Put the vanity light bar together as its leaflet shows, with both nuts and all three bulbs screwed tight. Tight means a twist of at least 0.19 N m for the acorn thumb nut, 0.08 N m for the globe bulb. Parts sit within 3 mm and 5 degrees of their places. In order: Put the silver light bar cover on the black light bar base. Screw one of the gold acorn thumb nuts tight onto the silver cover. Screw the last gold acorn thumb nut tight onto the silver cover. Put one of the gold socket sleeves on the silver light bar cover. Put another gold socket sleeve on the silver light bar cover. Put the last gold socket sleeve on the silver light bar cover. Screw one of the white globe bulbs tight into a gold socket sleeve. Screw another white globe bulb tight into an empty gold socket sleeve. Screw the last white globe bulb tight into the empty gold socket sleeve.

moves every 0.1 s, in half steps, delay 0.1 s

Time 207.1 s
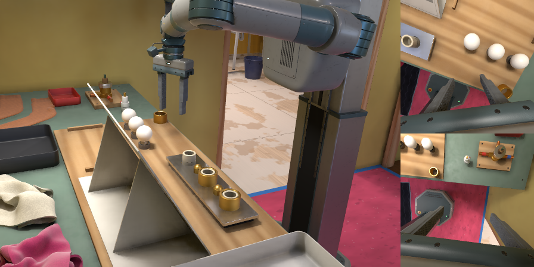C523 R477573662500600500461500592128e507543731 L481617564500600499418501557070e509525485

L463496629e461516625
L462506627e466524628
L459518626503502501500e473530627
L461534615
L468548591
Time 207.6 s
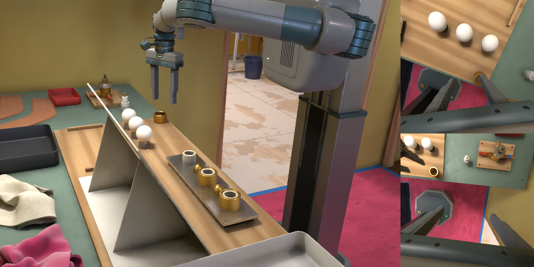C523 R477573662500600500461500592128e507543731 L472618592501600499418501558070e501528512

L480552561
L490544531
L498530511
L501514502501500502500
hold
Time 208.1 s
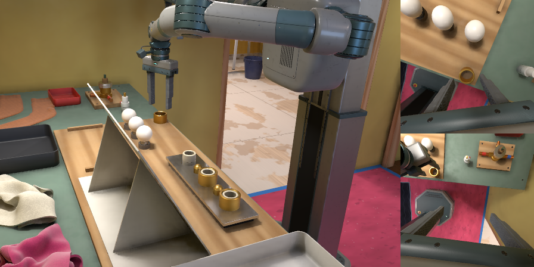C523 R477573662500600500461500592128e506543731 L468628602501600500419500558070e499537526

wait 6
L504496499
hold
hold
hold
L503506497
L505516496
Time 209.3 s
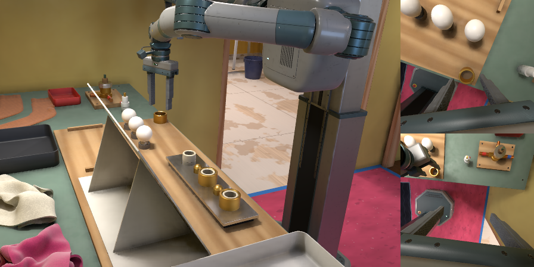C523 R477573662500600500461500592128e506543731 L469628602500600500419500558070e499537526

L507534495
L508546497
L506550498e499530509
L504548499
L501536497
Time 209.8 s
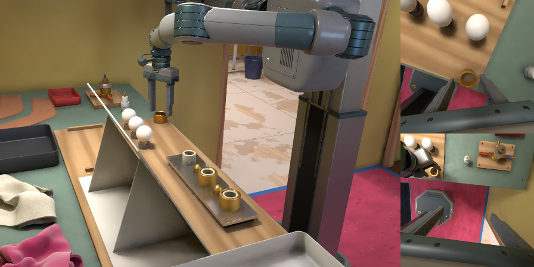C523 R477573662500600500461500592128e506543731 L469635602500600500419500558070e498542526

L503526497
L501514497
hold
L502500499
L502498499500500500476
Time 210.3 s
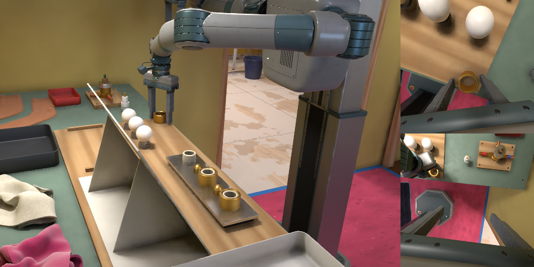C523 R477573662500600500461500592128e507543731 L469641602500600500419500558070e498545526

hold
hold
L504498499500500500494
L504496499
L504486499500500500493
L501474497501500502504
